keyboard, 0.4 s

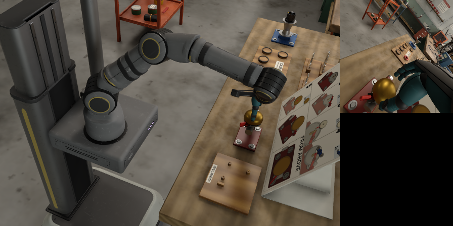R 288 731 776, 0 100 0, 32 0 95, 60, tips 13 3 105, 17 76 106, 3 76 106. Base. Camera 855, 3 70 72, 100 -4 0

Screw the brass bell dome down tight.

> d1 f14 w1 e29 x18 thumb 0 3 0 index 0 -4 0 middle 0 -6 0
